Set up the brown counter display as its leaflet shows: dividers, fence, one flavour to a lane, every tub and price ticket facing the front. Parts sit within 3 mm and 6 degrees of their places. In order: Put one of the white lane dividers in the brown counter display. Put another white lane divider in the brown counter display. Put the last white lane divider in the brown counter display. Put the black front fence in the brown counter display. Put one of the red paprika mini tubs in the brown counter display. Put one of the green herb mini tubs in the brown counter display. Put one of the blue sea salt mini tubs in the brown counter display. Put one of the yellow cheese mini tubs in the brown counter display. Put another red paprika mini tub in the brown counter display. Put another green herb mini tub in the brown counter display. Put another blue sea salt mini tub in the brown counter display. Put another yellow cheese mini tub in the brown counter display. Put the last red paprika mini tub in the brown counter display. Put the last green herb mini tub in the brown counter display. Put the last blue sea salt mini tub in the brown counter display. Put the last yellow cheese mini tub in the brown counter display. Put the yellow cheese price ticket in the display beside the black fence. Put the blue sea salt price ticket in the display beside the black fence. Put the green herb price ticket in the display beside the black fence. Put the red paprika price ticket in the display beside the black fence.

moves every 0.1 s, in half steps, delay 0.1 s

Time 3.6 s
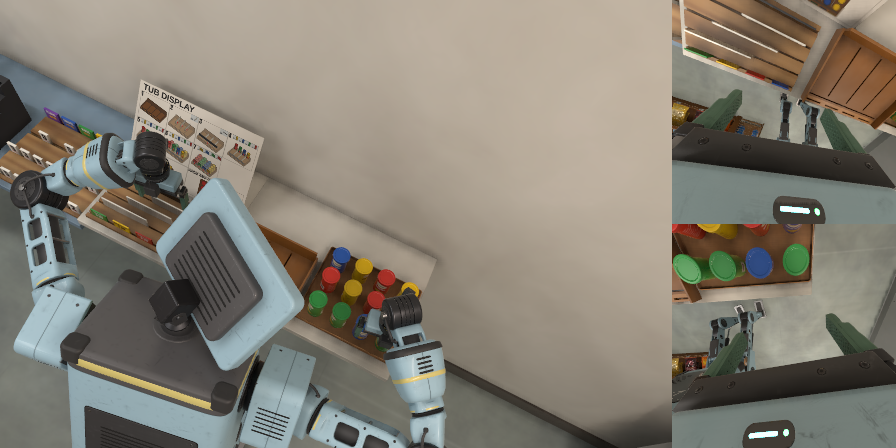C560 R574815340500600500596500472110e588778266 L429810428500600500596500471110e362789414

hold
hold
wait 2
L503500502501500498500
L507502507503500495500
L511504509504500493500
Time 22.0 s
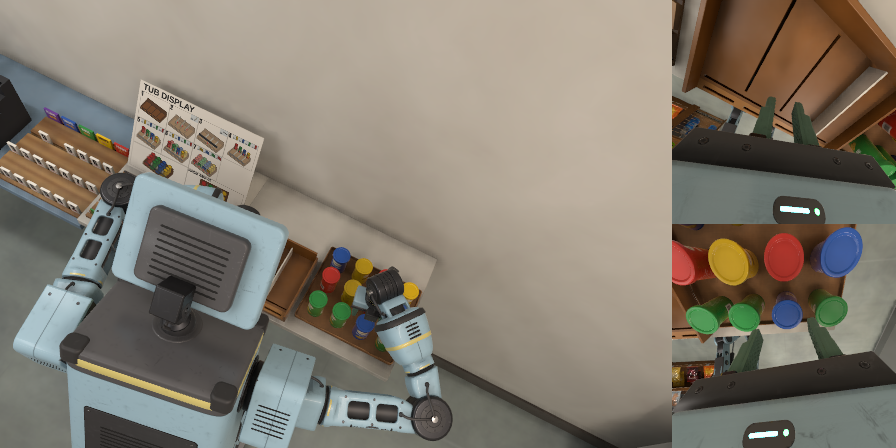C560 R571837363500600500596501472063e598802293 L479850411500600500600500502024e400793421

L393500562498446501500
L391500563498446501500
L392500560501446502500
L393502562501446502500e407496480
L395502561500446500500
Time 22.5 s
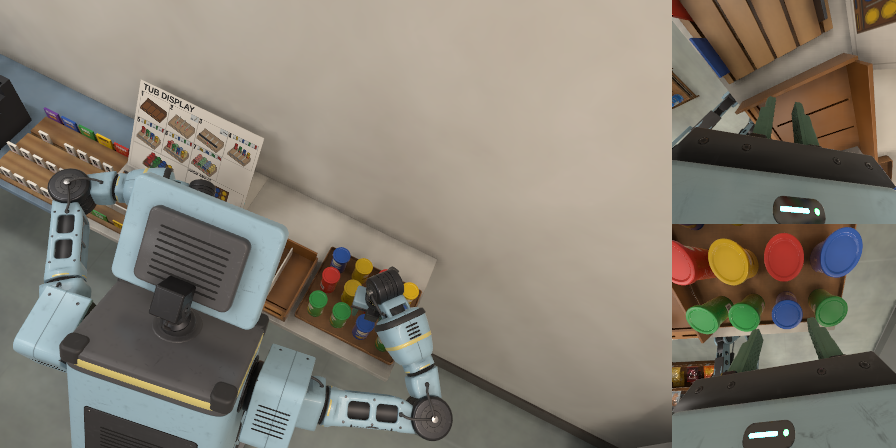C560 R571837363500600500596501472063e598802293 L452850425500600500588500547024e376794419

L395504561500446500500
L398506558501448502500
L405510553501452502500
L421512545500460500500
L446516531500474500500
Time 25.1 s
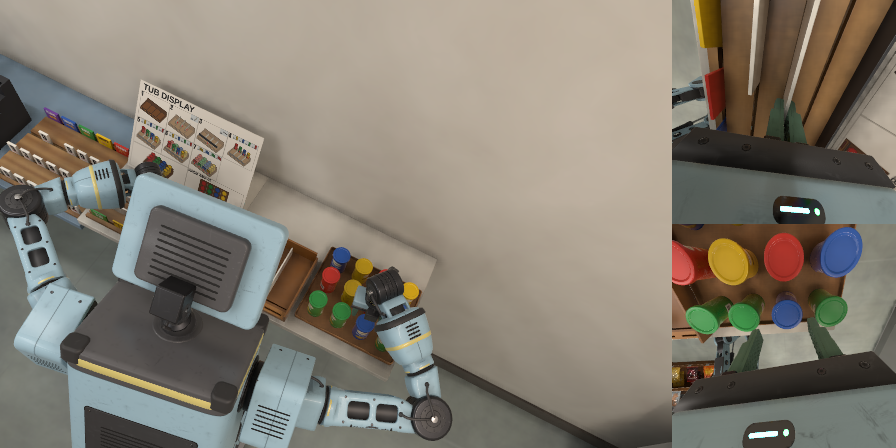C560 R571837363500600500596500472063e598803293 L417863445500600500544500590003e350799409

L528410483498518501500
L554412467497532503500e537456518
L575430455496546506500
L593448446497558508500
L601466438497564508500
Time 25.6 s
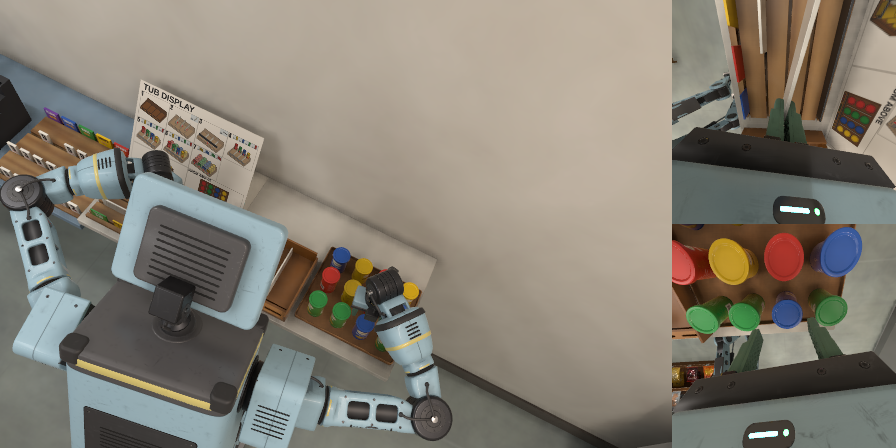C560 R571837363500600500596500472063e598802293 L427843439498600499563502577003e357790412

L604478435497566508500
L606488434497568508500e608484525
L606498436498566507500e611486518
L607500438500566506500e615490510
L607504438501566508500e622492501
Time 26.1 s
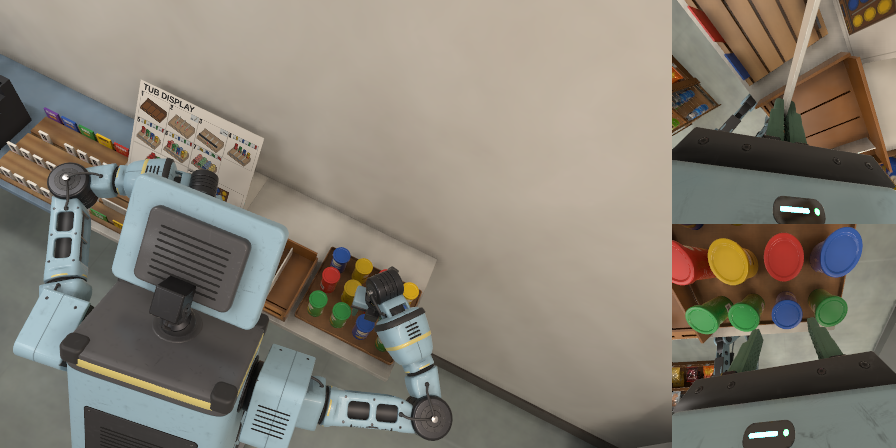C560 R571837363500600500596500472063e598803293 L458838420490599501597510520003e391785420

L607508438503568507500
L601514440502564506500
L593522446502558506500
L569530461503542503500
L542540475503526501500
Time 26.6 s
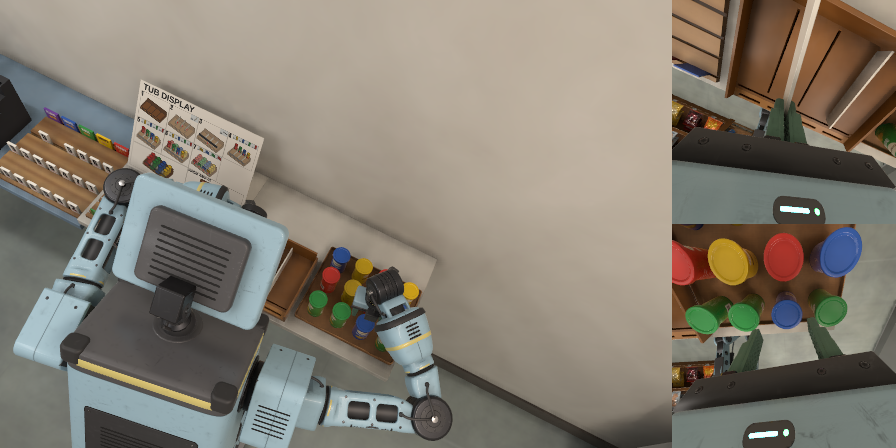C560 R571837363500600500596500472063e598803293 L483840407486599509593517468003e416786417

L520562490502512499500
L506578498
L500570500
L498550501
L500528500
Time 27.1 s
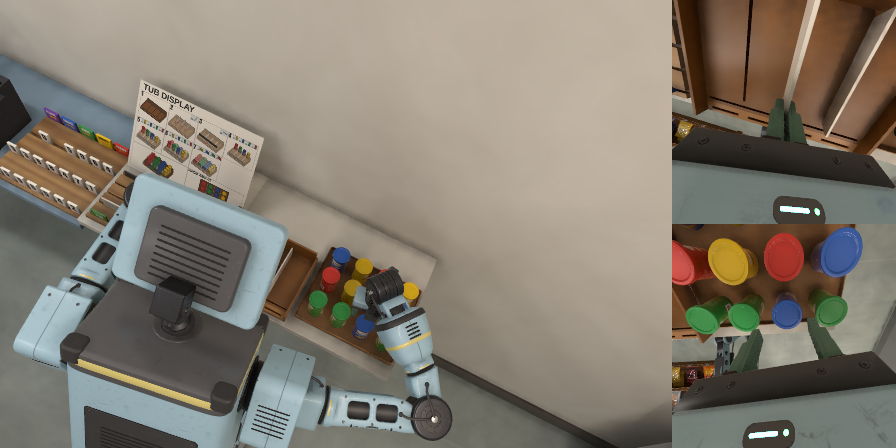C560 R571837363500600500596500472063e598803293 L489858403486598512589518457003e423795416

hold
L500500500
hold
hold
L501504502
L502510506
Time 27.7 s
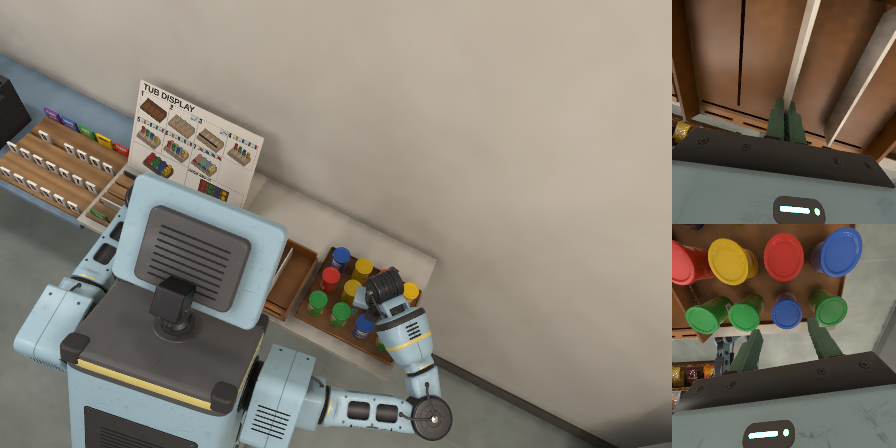C560 R571837363500600500596500472063e598802293 L489860403486598512589518457003e423796416

L504514505
L503512501
L503508497499498498500
L505506496499496498500
L500506496499496498500
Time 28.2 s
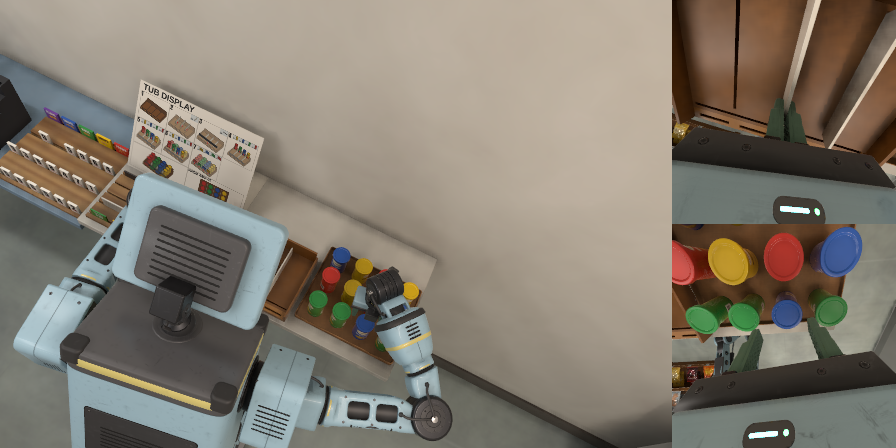C560 R571837363500600500596500472063e598803293 L489863404486598511589517458003e424798415

L497500493499498496500
L498502494494500496500
L496504495489500498500
L499504496488502496500
L499504496490504495500
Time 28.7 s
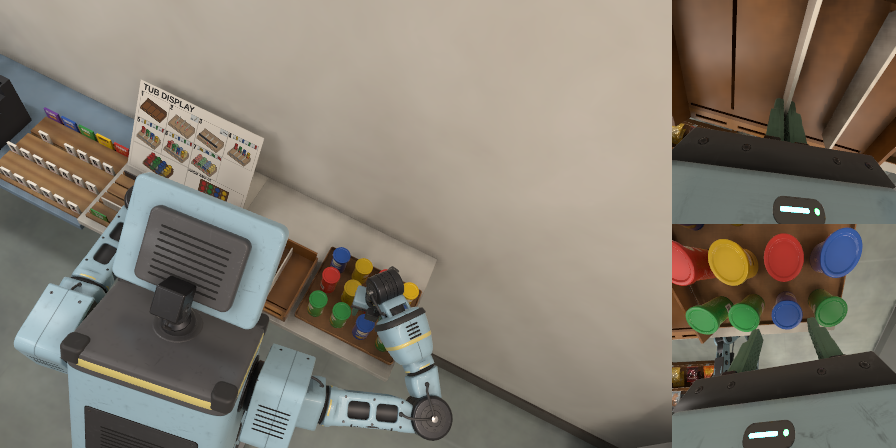C560 R571837363500600500596500472063e598802293 L489863404490599507590512457003e421799416

L497506497489504489500
L495508498489502483500
L496508500491500486500
L497508499495500493500
L499508498
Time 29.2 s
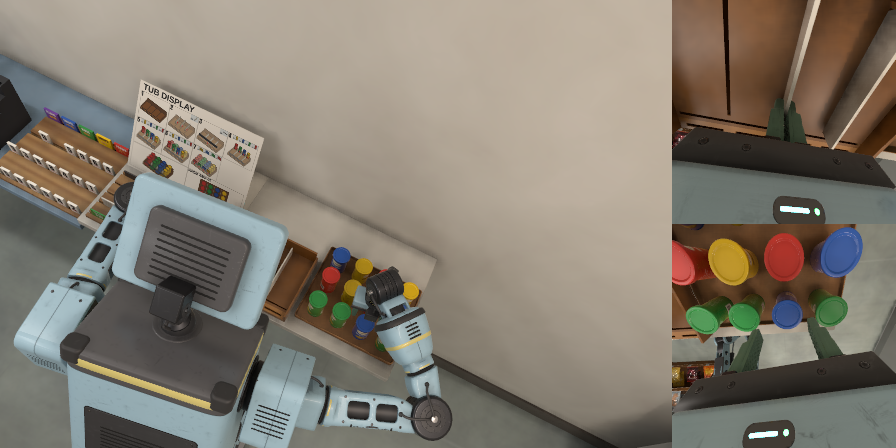C560 R571837363500600500596500472063e598802293 L489865404500600500590500456003e414803418

hold
hold
L499504498500500500515
L499504498500500500511
hold
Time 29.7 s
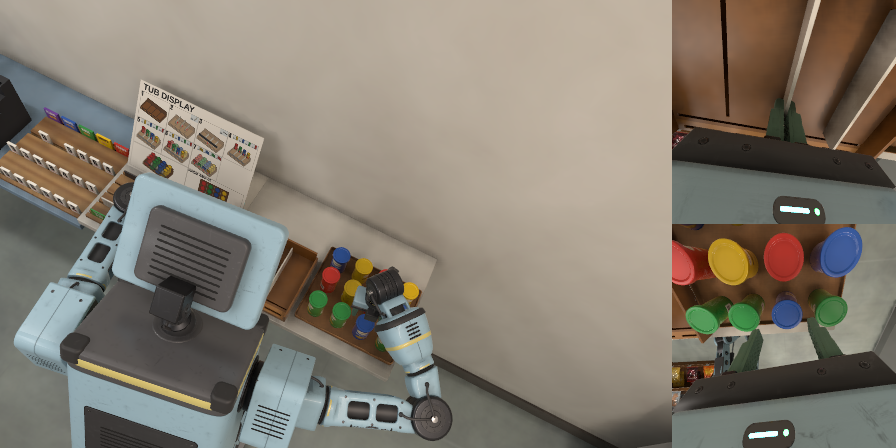C560 R571837363500600500596500472063e598803293 L489866404500600500590500456016e414803418

hold
L500486500
L498464501
L499446503
L496440501498498501500
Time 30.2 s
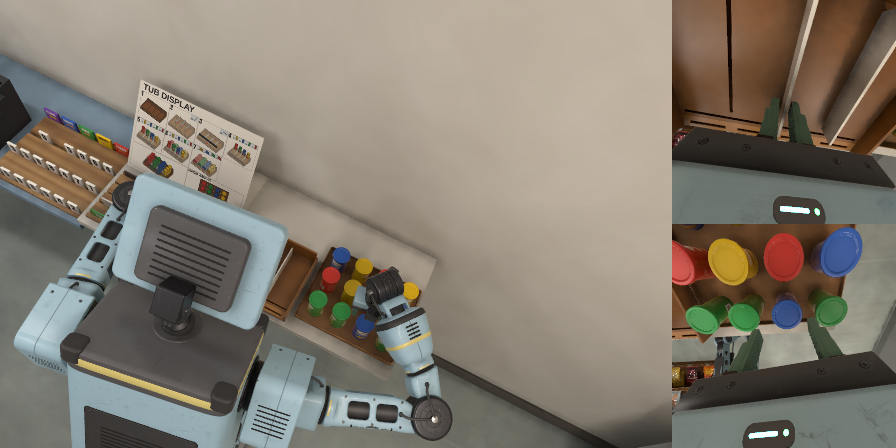C560 R571837363500600500596500472063e598802293 L489859404501600500590499456014e413800419

L476446511498488501510
L447456524500472500500e444468511
L416468538500458500500
L396478546500448500500
L384488550500444500500
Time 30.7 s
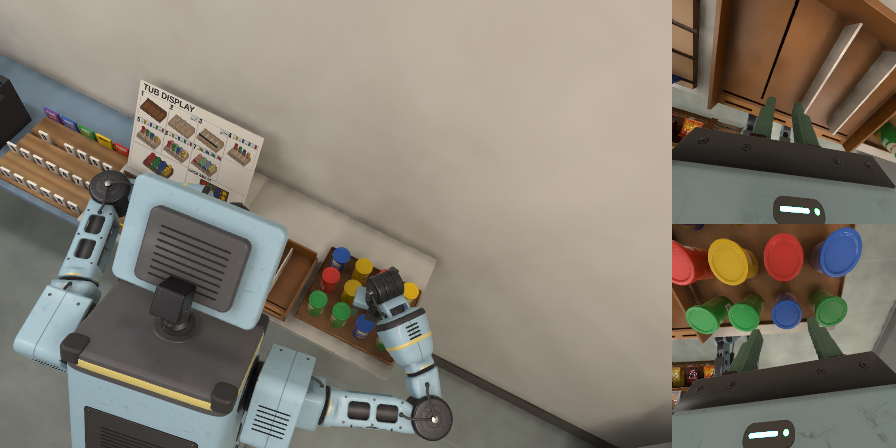C560 R571837363500600500596500472063e598802293 L475849410501600500598499478024e402793420

L381492554500440500500
L381496554499440503500
L381498554499440503500e386496475
L382500551500442500500e391496467
L381502552500440500500e397500460
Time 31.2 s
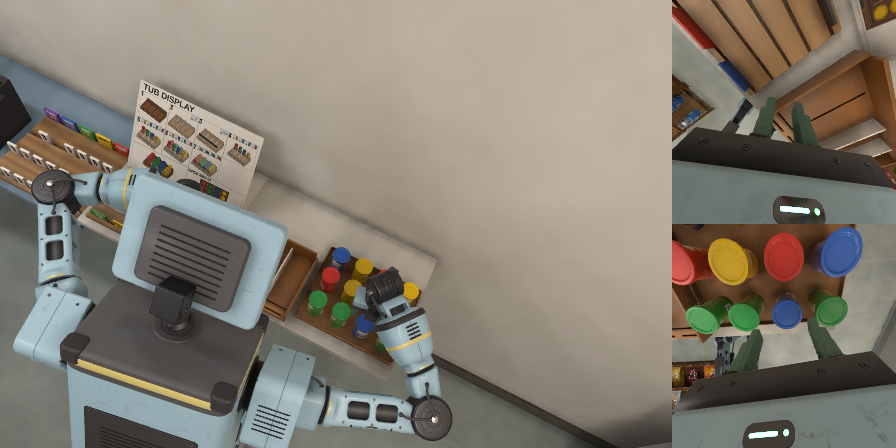C560 R571837363499600500596501472063e598802293 L440847425501600500593499538024e364793415

L381504554501440502500e404504455
L381506554499440503500e413504452
L383510553498442501500
L388514549500444500500
L404522541501452502500
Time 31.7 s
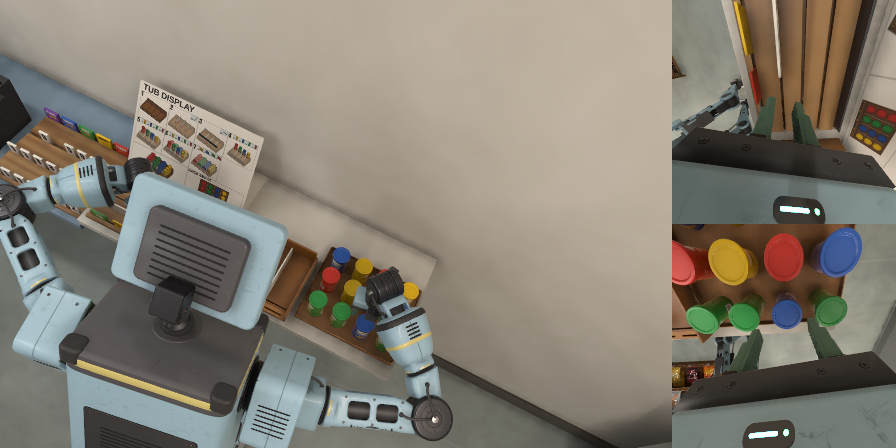C560 R571837363500600500596500472063e598802293 L412849437501600499564500577024e345794405

L429528531501466502500
L460526519501480502500
L484514508
hold
hold
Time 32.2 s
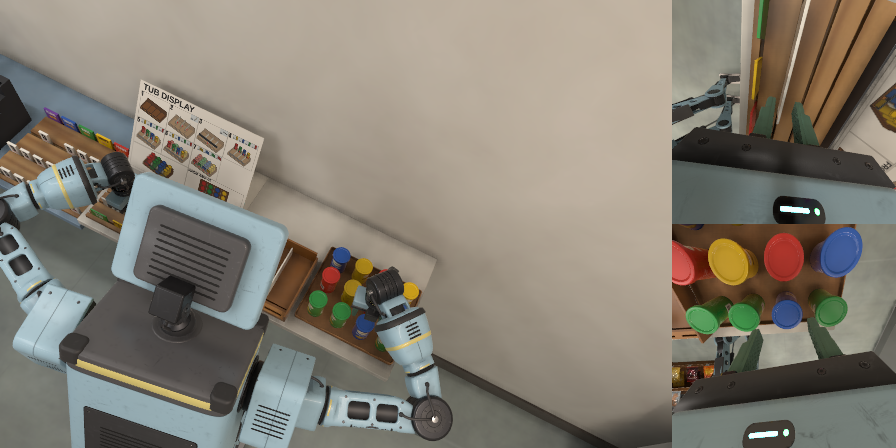C560 R571837363500600500596500472063e598802293 L398854443500600500544500590024e337797398

L502500499500500500500
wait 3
L502510499502500499500
L503522497
L501536497
L502542499
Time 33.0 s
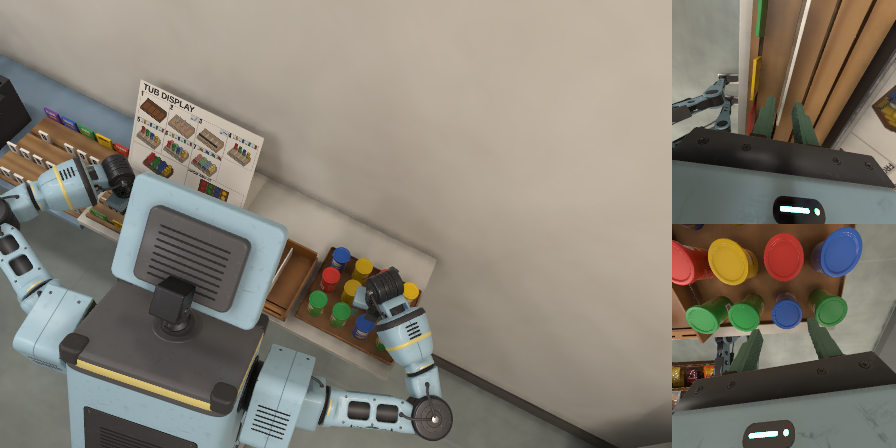C560 R571837363500600500596500472063e598802293 L399857442500600501544500590024e337798398

L500536500
L500528500
L500516500
L500510500500500500476
L500504500
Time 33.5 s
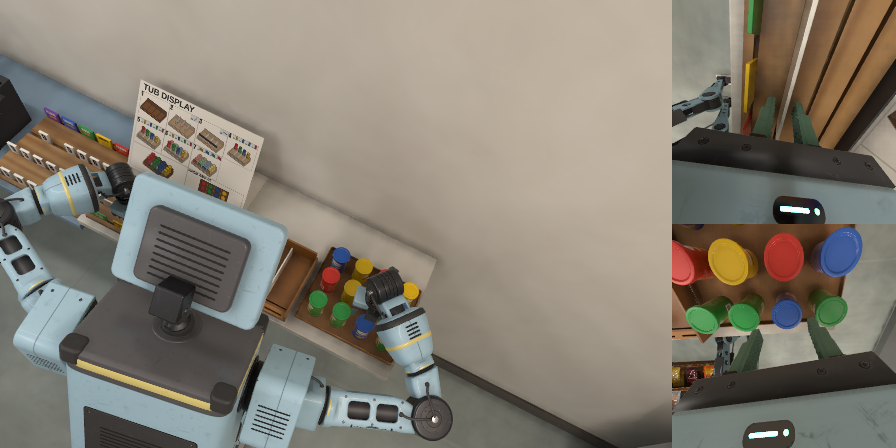C560 R571837363500600500596500472063e598802293 L399865442500600500544500590024e337800398

hold
hold
L500496500
L500480500
L502456499
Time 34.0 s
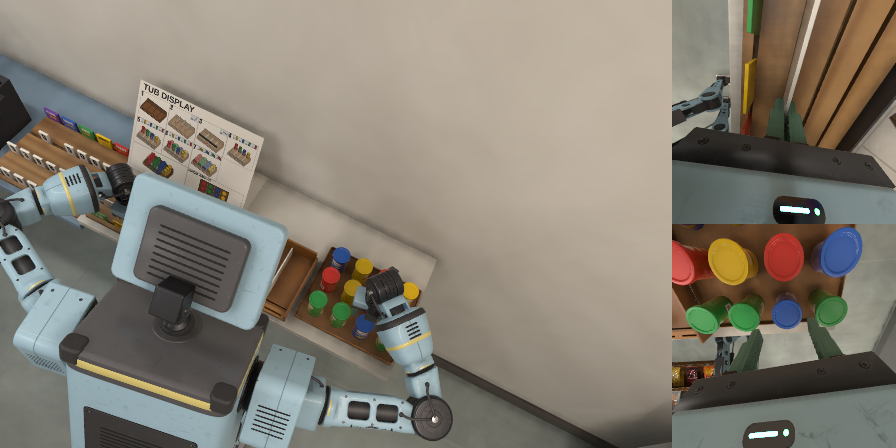C560 R571837363500600500596500472063e598802293 L399865442500600500544500590003e337800398

L511430494500506500500e504470505
L525412488498516501500
L549412477497532503500
L573424468496546506500
L593446458496558506500
